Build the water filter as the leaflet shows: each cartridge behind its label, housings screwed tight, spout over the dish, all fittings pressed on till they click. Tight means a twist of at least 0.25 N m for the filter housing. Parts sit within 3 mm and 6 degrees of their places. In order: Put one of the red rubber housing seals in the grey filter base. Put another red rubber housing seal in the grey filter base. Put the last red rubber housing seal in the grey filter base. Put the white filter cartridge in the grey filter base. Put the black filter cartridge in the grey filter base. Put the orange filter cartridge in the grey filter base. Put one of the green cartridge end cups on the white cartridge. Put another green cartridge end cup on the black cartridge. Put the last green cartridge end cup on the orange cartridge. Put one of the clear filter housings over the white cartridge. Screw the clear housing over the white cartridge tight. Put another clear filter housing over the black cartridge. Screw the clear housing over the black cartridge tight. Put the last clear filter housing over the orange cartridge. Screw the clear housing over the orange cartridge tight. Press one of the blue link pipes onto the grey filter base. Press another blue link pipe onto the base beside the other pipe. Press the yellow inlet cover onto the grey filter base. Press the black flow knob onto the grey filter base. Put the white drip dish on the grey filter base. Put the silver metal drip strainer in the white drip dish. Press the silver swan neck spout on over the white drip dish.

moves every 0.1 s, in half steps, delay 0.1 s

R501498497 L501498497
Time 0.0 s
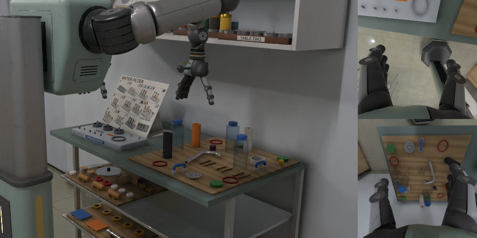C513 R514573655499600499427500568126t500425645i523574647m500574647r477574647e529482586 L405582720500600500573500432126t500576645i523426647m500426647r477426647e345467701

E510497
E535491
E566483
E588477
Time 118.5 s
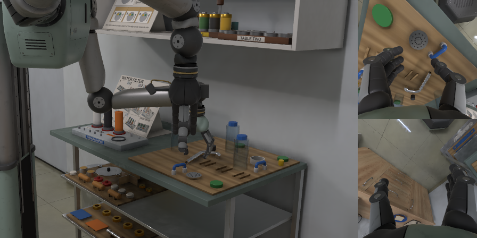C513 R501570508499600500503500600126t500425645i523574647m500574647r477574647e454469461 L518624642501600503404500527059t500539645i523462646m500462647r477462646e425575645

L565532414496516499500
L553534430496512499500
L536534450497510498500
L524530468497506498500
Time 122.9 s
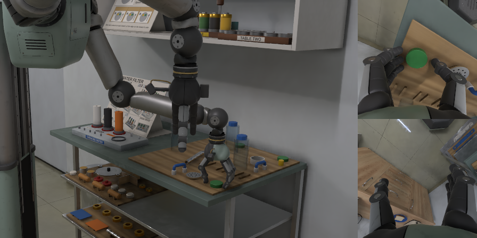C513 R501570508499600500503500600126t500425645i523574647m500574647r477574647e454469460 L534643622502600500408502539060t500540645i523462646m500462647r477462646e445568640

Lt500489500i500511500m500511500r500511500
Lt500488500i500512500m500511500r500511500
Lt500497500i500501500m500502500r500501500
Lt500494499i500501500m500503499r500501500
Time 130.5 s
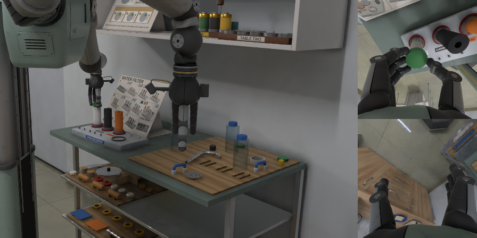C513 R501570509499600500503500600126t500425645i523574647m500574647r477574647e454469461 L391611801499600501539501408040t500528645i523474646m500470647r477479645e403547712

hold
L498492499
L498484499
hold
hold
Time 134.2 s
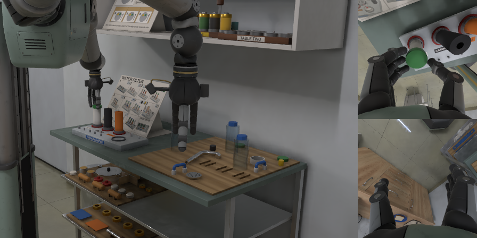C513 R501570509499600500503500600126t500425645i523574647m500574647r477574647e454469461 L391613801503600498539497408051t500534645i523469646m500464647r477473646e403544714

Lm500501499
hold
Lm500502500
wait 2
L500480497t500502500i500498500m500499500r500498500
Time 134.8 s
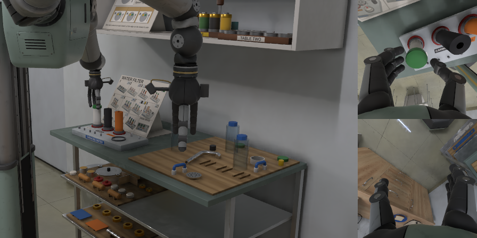C513 R501570509499600500503500600126t500425645i523574647m500574647r477574647e454469461 L391613801503600498539497408057t500538644i523464646m500463646r477464646e403544714

L505460494500502500500
L521454485499510502500
L544458473498518506500
L574470453500528507500
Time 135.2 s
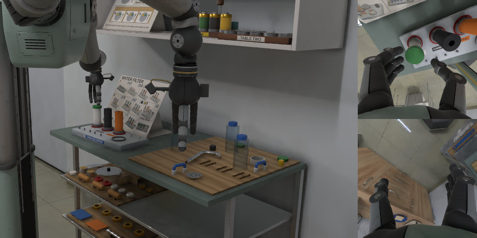C513 R501570509499600500503500600126t500425645i523574647m500574647r477574647e454469461 L393606800502600498536497407059t500539644i523462646m500462647r477462646e403546712

L594484435500536507500
L604494422501540508500
L608500416504542508500
L605506410505542504500
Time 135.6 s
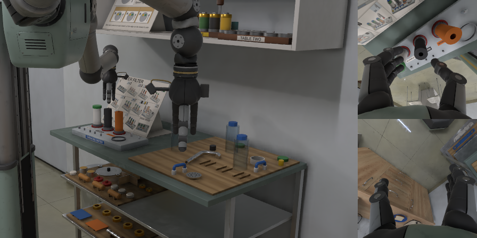C513 R501570509499600500503500600126t500425645i523574647m500574647r477574647e455469461 L413602787495600500512500401060t500539644i523462646m500462647r477462646e406558700

L599506409507542500500
L597506405508540499500
L595504401507540498500
L589500399505540496500
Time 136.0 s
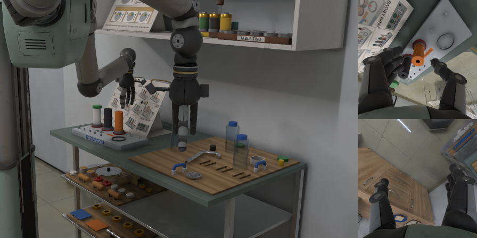C513 R501570509499600500503500600126t500425645i523574647m500574647r477574647e454469461 L436603768493599508481506402060t500539644i523462646m500462647r477462646e407569682

L585496396505540494500
L581494396504538491500
L580492393503538490500
L576488392503538490500
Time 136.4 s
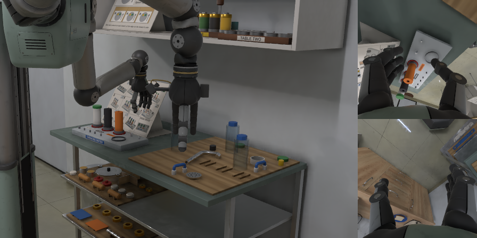C513 R501570509499600500503500600126t500425645i523574647m500574647r477574647e454469461 L455603745500599513453512413060t500539644i523462646m500462647r477462646e407574667

L574486391501538488500
L567486398499534487500
L562486404499532487500
L550488420498528489500
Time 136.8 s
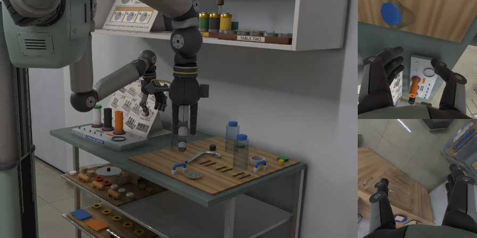C513 R501570509499600500503500600126t500425645i523574647m500574647r477574647e454469461 L472600722512598513432518429060t500539644i523462646m500462647r477462646e407577653

L535490441499522492500
L518494469499512494500
hold
L497500500
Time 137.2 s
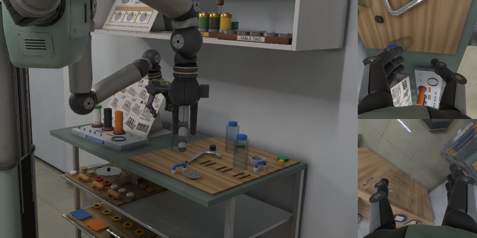C513 R501570508499600500503500600126t500425645i523574647m500574647r477574647e454469461 L481598708520597511423523441060t500539644i523462646m500462647r477462646e408577645

hold
hold
L499500502
B502500500
B509499500
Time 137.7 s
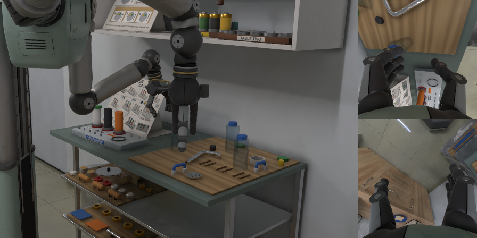C513 R501570509499600500503500600126t500425645i523574647m500574647r477574647e454469461 L481598708521597510423523441060t500539644i523462646m500462647r477462646e409577644

B520497500
B530495500
B538494501
B545493501
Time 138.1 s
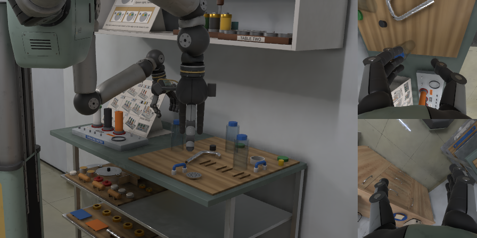C513 R507569508499600500503500600126t500425645i523574647m500574647r477574647e462469459 L487598707521597510423523441060t500539644i523462646m500462647r477462646e417577643

B550492500
B553491500
B555491501
B553492501
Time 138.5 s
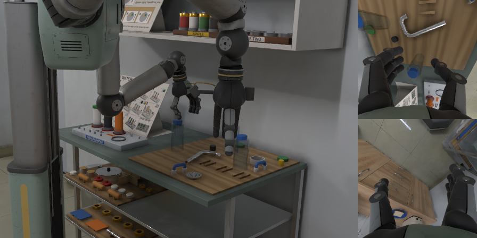C513 R530570503499600500503500600126t500425645i523574647m500574647r477574647e484469455 L510598703520597510423523441060t500539644i523462646m500462647r477462646e438577639

B550492501
B545493500
B539494500
B531495500
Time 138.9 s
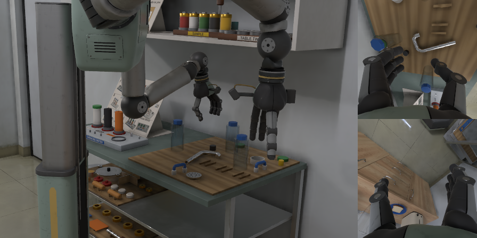C513 R553570499498600500503500600126t500425645i523574647m500574647r477574647e506469451 L532598699520597511423522441060t500539644i523462646m500462647r477462646e459577635

B522496501
B512498500
hold
hold
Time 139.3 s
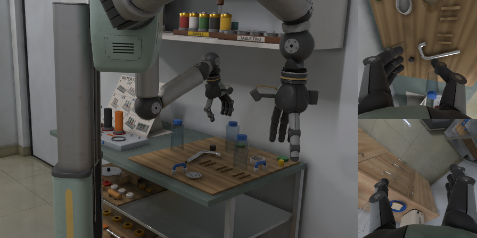C513 R563570497498600500503500600126t500425645i523574647m500574647r477574647e516469449 L542598697520597511423522440060t500539644i523462646m500462647r477462646e469577632

hold
hold
hold
hold
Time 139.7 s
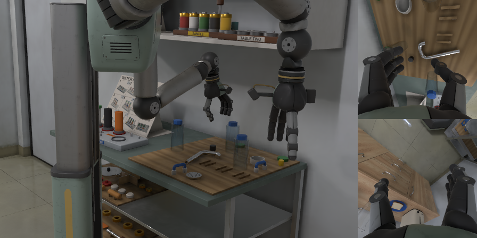C513 R562569497499600500503500600126t500425645i523574647m500574647r477574647e516469449 L541598697521597510423523440060t500539644i523462646m500462647r477462646e469577633

hold
hold
hold
hold
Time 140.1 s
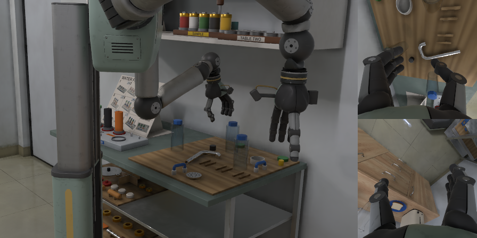C513 R562570497499600500503500600126t500425645i523574647m500574647r477574647e516469449 L542598697520597510423523440060t500539644i523462646m500462647r477462646e470577633

R499502502 L499504502
R499514502e503514502 L500514500e500514503
R497528500e502530501 L500528500e500530503
R497540500e502542501 L497540500e500540503
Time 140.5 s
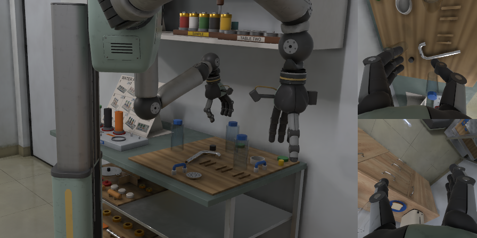C513 R562570497499600500503500600126t500425645i523574647m500574647r477574647e516470449 L541599697520597510423523440060t500539644i523462646m500462647r477462646e469578633

R497548500e503546502 L497548500e498542499
R497548500e503546502 L497550500e498542499
R497542500e503544502 L499542502e502542501
R499540502e503542502 L499540502e502540501
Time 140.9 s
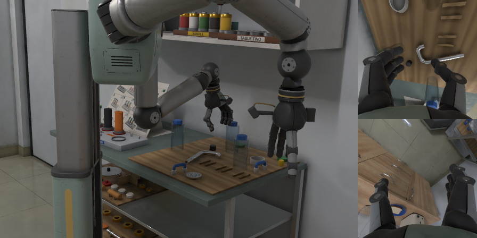C513 R562581497499600500503500600126t500425645i523574647m500574647r477574647e516479449 L541610697520597510423522440060t500539644i523462646m500462647r477462646e469587632

R497538500e503540502 L497538500e500540503
R497538500e502540501 L497540500e499540502
R497538500e502540501 L497538500e500540503
R497538500e502540501 L497538500e500540503
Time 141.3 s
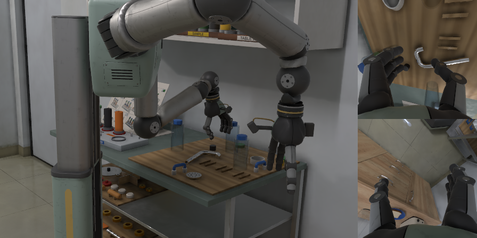C513 R562590497499600500503500600126t500425645i523574647m500574647r477574647e516488449 L541619697520597510423523440060t500539644i523462646m500462647r477462646e469596632

R497536500e502540501 L499536502e502540504
R499528502e500536500 L499530502e504540505
R499516502e499524502 L499516502e502532507
hold
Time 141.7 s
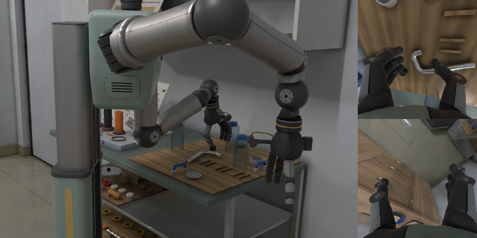C513 R562598497499600500503500600126t500425645i523574647m500574647r477574647e516497449 L541627697520597510423523440060t500539644i523462646m500462647r477462646e469604632

R497498500 L497500500
hold
hold
hold
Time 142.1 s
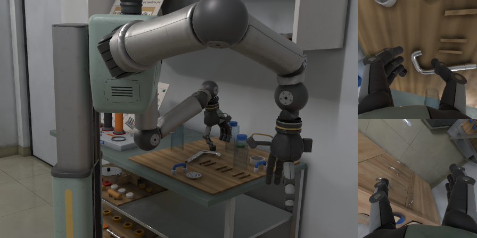C513 R562599497499600500503500600126t500425645i523574647m500574647r477574647e516498449 L541627697521597511423523440060t500539644i523462646m500462647r477462646e470606633

L523490492500500497500
L552478486498500496500
L579476486500496500500
L600482492500492503500
